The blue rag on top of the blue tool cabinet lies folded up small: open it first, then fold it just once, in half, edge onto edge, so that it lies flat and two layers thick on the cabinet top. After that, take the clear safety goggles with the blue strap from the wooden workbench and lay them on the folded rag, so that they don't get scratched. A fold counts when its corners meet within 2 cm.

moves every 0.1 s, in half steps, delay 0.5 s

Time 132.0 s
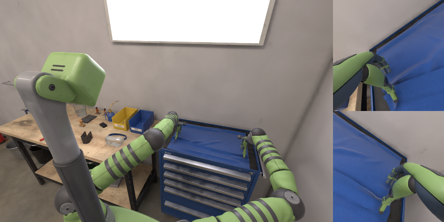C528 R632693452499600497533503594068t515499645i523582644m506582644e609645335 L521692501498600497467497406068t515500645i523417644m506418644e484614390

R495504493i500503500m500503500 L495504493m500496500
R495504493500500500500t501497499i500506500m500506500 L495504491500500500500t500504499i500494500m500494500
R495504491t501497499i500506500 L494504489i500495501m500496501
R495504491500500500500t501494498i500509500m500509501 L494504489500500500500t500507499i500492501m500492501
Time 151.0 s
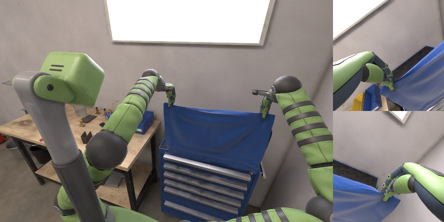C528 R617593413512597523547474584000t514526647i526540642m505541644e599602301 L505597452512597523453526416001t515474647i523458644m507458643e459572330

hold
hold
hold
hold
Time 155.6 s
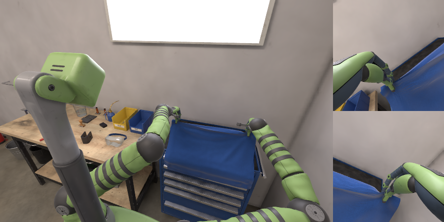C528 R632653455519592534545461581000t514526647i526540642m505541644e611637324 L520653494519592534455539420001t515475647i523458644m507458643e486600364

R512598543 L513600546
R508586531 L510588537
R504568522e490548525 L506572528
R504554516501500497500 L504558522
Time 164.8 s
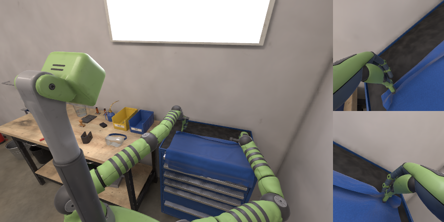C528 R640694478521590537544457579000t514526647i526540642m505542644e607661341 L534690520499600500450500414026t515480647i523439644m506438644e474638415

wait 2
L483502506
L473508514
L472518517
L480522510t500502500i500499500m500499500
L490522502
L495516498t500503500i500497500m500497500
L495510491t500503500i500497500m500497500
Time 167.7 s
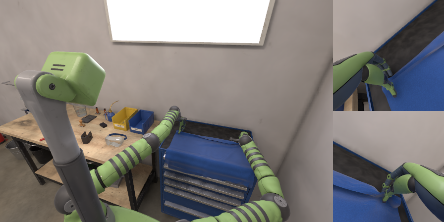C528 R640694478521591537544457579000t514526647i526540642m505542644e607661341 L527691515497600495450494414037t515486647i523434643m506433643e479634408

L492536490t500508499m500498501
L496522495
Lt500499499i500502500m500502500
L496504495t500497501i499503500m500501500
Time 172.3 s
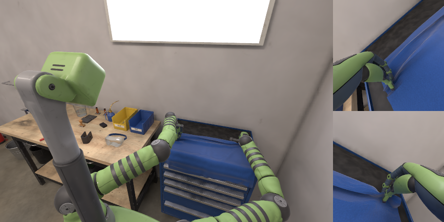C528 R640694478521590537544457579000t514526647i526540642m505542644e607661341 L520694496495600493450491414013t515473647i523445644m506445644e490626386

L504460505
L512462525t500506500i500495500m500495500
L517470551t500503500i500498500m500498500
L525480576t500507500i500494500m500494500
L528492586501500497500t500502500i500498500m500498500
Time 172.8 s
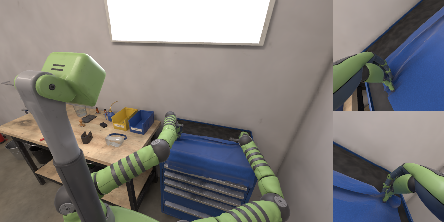C528 R640694478521591537544457579000t514526647i526540642m505542644e607661341 L520693496495600493450491414018t515475647i523443644m506442644e490625386

L527506582t500506500i500494500m500495500
L523518571t500502500i500498500m500498500
L517528551t500504500i500497500m500497500
L511530534
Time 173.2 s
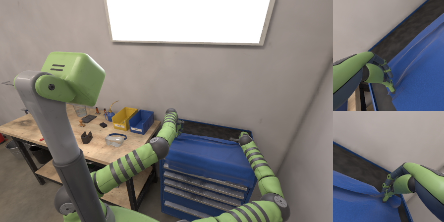C528 R640694478521590537544457579000t514526647i526540642m505542644e607661341 L522687501495600493450491414027t514480647i523438644m506438644e486626394

L505520518
hold
hold
hold
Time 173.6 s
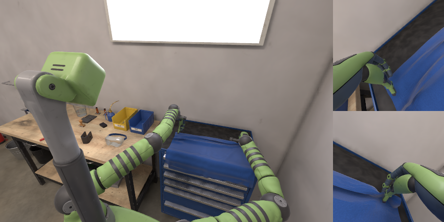C528 R640694478521590537544457579000t514526647i526540642m505542644e607661341 L527688514495600493450492414037t514485647i523433644m506433644e477634410

hold
L497510497t501502500i500497500m500497500
L496520495502500499500
L496528495
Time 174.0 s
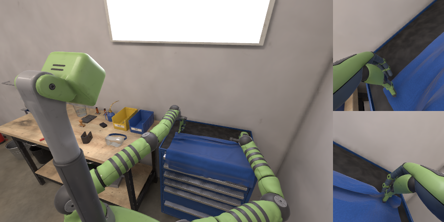C528 R640694478521590537544457579000t514526647i526540642m505542644e607661341 L528692517496600493450492414040t514487647i523432644m506432644e474637414

L497528497t500501500
hold
hold
L497504497
Li500499500
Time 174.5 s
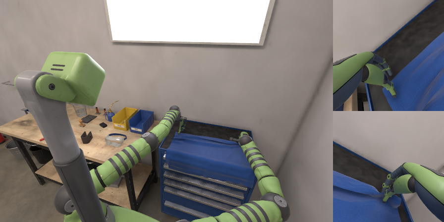C528 R640694478521590537544457579000t514526647i526540642m505542644e607661341 L528694517496600494450493414044t515489646i523430644m507429644e476637413

Lt500496500i500505500m500505500
hold
Lt500495500m500505500
Lt500495500i500505500m500505500
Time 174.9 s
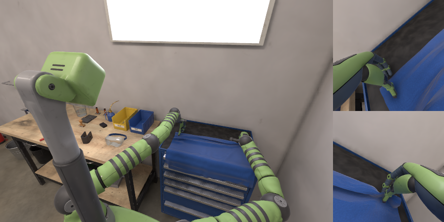C528 R640694478521590537544457579000t514526647i526540642m505542644e607661341 L528697517496600494450493414045t515490646i523430644m507429644e476638413

Lt500495500i500505500m500505500
Lt500495500i500505500m500505500
Lt500495500i500505500m500505500
Lt500495500i500505500m500505500
Lt500495500i500505500m500505500
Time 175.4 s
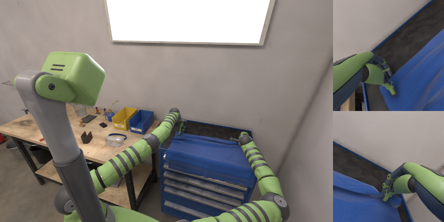C528 R640694478521590537544457579000t514526647i526540642m505542644e607661341 L529697517496600494450493414035t515485646i523435644m506435644e476638413

Lt500495500i500505500m500506500
Lt500495500i500505500m500506500
Lt500495500i500505500m500506500
Lt500495500i500505500m500506500
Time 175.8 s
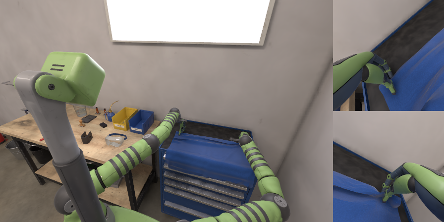C528 R640694478521590537544457579000t514526647i526540642m505542644e607661341 L528697517496600494450493414024t515481647i523442644m506442644e476638413

Lt500495500i500505500m500506500
Lt501500500i500505500m500506500
Li500506500m500507499
Li500506500
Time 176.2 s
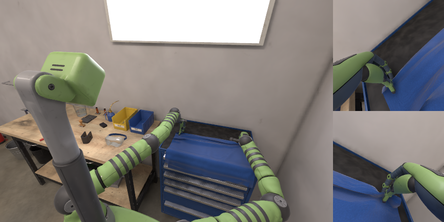C528 R640694478521590537544457579000t514526647i526540642m505542644e607661341 L528697517496600494450493414015t515478647i523448644m506449644e476638413

Li500506500
Lt500493500i499504497m499503498
Lt500480500i497509495m499506497
Lt501469498i495514491m499509495
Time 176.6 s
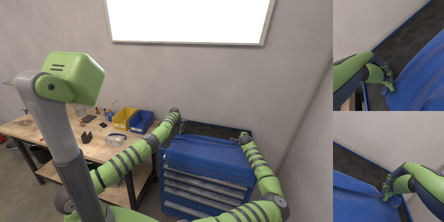C528 R640694478521590537544457579000t514526647i526540642m505542644e607661341 L528697517496600494450493414009t515478647i523453644m507455645e476638413

Lt502467497i495515491m499509494
Lt502468497i495515492m499509495
hold
hold
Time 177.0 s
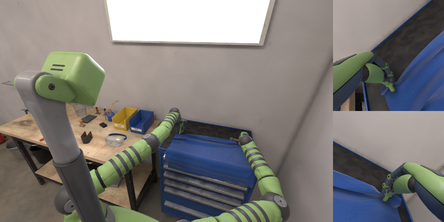C528 R640694478521590537544457579000t514526647i526540642m505542644e607661341 L529697517496600494450493414004t515477647i523457643m506458643e476638413

Li496516491
L496498500
L496486500
R499488496496500501500 L492470497504500499500i497517491
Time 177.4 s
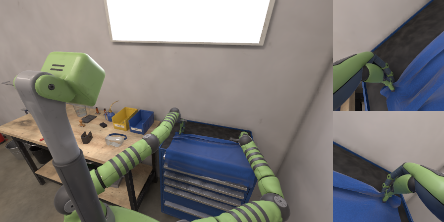C528 R640694478521590537544457579000t514526647i526540642m505542644e607661341 L529696517496600494450493414000t514474647i522458643m505460643e476638413

R497470493491500505500 L492452490507498495500
R495452487484500508500 L490438480511498494500
R494438483481500512500 L489436476512498493500i495516491
R494438483480500510500e492446524 L489442476512498493500e532464443
R492446486482500509500 L488450481511498494500
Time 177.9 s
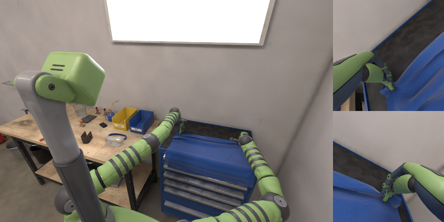C528 R640694478521591537544458579000t514526647i526540642m505542644e607661341 L529695517496600494450493414000t514473647i521457643m505460643e476638413

R494462489488500507500 L490466485
R493476494 L492480490504500499500
hold
hold
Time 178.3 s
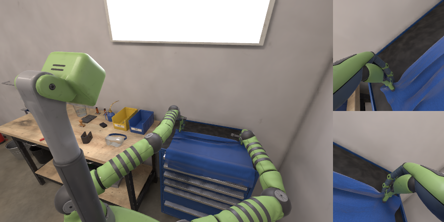C528 R639686476516595528546468583000t514526647i526540642m505542644e607652343 L528686515500600500451500413000t514473647i523457643m505460643e482630404

R497496499 L497496499
hold
hold
hold
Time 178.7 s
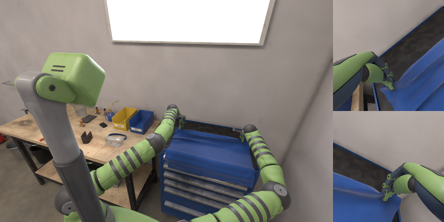C528 R638682474513596523547474584000t514526647i526540642m505542644e606648345 L527682513502600503451503413000t514473647i522457643m505460643e484627399

hold
R495480493 L495480493
R493460488498500501500 L492460486502500499500
R491424476e502464493 L488426475504500499500
R487398466496500501500e500450489 L487400464
R485378461496500501500e498436484 L483378460504500499500
R484366457494500502500e494432485 L481368456504500499500
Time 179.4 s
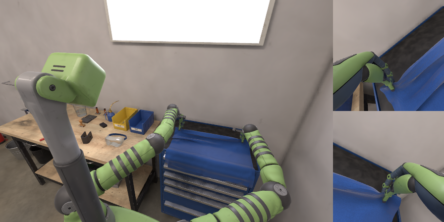C528 R638681474513597523547474584000t514526647i526540642m505542644e606648345 L527681513502600503451503413000t514473647i522457643m505460643e484627399

R482364453e494428483 L480366452505500496500
R480362448496500501500e493430481 L479366446505500496500
R478366442e493428475 L477368440507500495500
R476368436498500501500e492434469 L475368435507500497500
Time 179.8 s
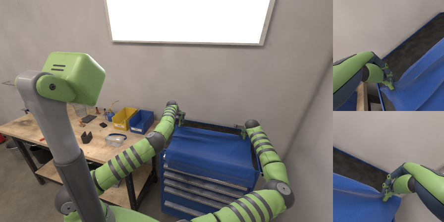C528 R637668470512597522547475585000t514526647i526540642m505542644e606640343 L526668509502600505451505413000t514473647i522457643m505460643e484619393

R474372433e492432467 L473372429507500497500
R472374427e491436460 L470376426507500497500
R471378423e490440452 L468378422509500495500
R469380420e489442453 L469382418509500495500
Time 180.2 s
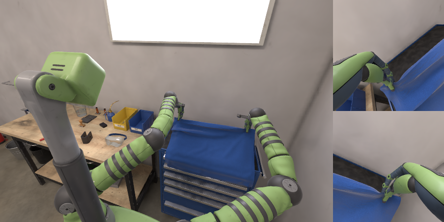C528 R634647462511597520548478585000t514526647i526540642m505542644e605629339 L523647501504600508451509413000t514473647i522457643m505460643e484608384

R469380418e486442452 L468382416509500495500
R469382418500500500500e484444453 L467384414509500495500
R467388414502500499500e485446450 L467390414509500496500
R467398412504500499500e487456443 L466398410509500496500
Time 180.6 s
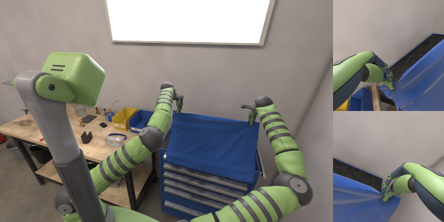C528 R631627451511598519548478585000t514526647i526540642m505542644e604618332 L519627490507599512451514414000t514473647i522457643m505460643e482598372

R466418406505500496500e493468430 L464418407509500495500
R464438407505500496500e498482422 L464438407509500495500
R469458418505500496500 L469458418509500495500
R473472435506500498500 L473474435
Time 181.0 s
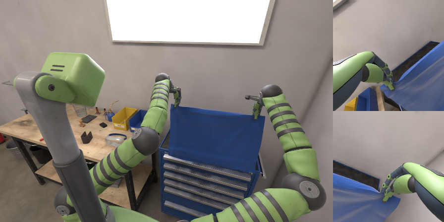C528 R626608438511597520547477585000t514526647i526540642m505542644e602609323 L514608477510598518452520415000t514473647i522457643m505460643e479589358

R483484461 L483486460504500499500
R490492480
hold
hold
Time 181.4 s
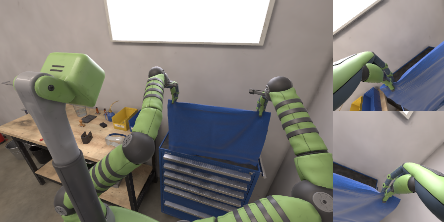C528 R621597424513596523547474584000t514526647i526540642m505542644e601605311 L510597462513597523453526416000t514473647i522457643m505460643e476585343

hold
hold
hold
hold
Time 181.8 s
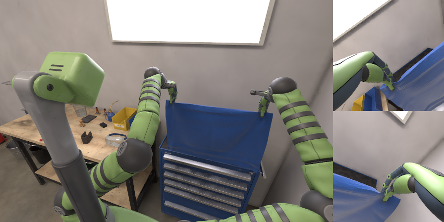C528 R619595419513596524547472584000t514526647i526540642m505542644e601605307 L508595458513596524453528416000t514473647i522457643m505460643e475585338

hold
hold
hold
hold
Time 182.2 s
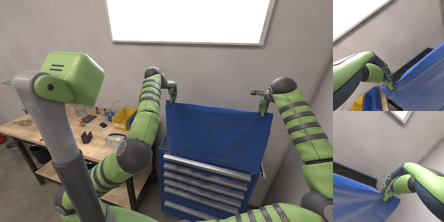C528 R619595419513596524547472584000t514526647i526540642m505542644e601605307 L508595458513596524453528416000t514473647i522457643m505460643e475585338

hold
hold
hold
hold
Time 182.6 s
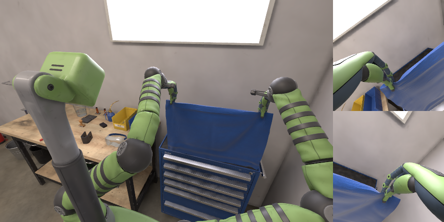C528 R619595419513596524547472584000t514526647i526540642m505542644e601605307 L508595458513596524453528416000t514473647i522457643m505460643e475585338

hold
hold
hold
hold
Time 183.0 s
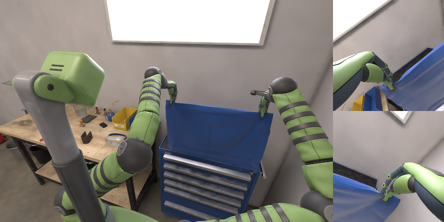C528 R619595419513596524547472584000t514526647i526540642m505542644e601605307 L508595458513596524453528416000t514473647i522457643m505460643e475585338

hold
hold
hold
hold
